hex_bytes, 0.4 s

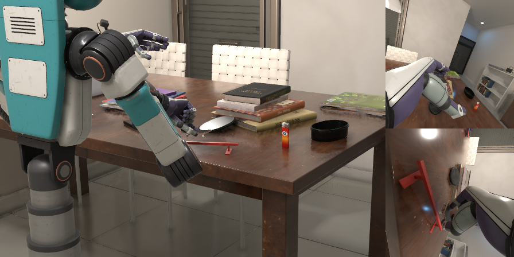R -8 544 1930, 75 64 -14, 18 1 98, 8, tips 15 26 122, 15 66 123, 7 32 70, -8 29 64, -17 31 56. L -124 303 2058, 85 40 -34, -47 31 -83, 93, tips 15 10 122, 21 -103 119, 4 -105 123, -13 -106 119, -28 -102 98. Camera 611, -1 27 96, 100 3 0

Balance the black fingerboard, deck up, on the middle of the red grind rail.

84A81E84F7FB803810FFF800800800800800800800800800800800800800800800800800801800800800000800800800800800800800800800800800800800800800
